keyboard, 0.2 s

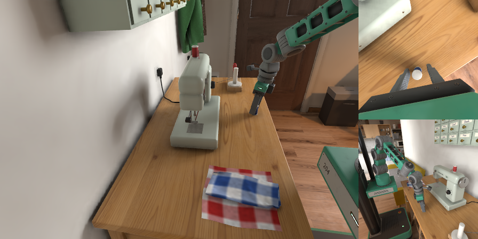R 321 483 845, -15 99 9, 55 0 84, 54. Camera 511, -3 52 85, 100 6 0

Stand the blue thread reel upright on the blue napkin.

> x6
